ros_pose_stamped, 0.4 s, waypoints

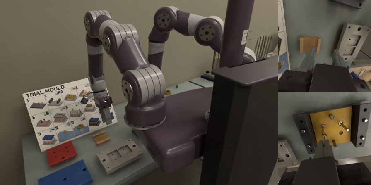R 328 21 92, -1 0 -100, 17 -99 0, 5. L 395 249 121, -26 -4 -96, -95 -15 26, 45. Base. Camera -378 387 644, 83 -34 -44, -40 -91 -5
right_pose: {position: {x: 0.3276, y: 0.0213, z: 0.0916}, orientation: {x: 0.996, y: 0.085, z: -0.003, w: 0.002}}
right_gripper: {position: 0.0047}
left_pose: {position: {x: 0.3946, y: 0.2489, z: 0.1211}, orientation: {x: 0.753, y: -0.645, z: -0.086, w: 0.102}}
left_gripper: {position: 0.0450}
base: {forward: 0.0000, left: 0.0000, turn_left: 0.000}

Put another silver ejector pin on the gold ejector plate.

right_pose: {position: {x: 0.3276, y: 0.0209, z: 0.0899}, orientation: {x: 0.996, y: 0.085, z: -0.001, w: 0.001}}
right_gripper: {position: 0.0052}
left_pose: {position: {x: 0.3942, y: 0.2492, z: 0.1212}, orientation: {x: 0.753, y: -0.645, z: -0.087, w: 0.102}}
base: {forward: -0.0002, left: 0.0000, turn_left: 0.000}
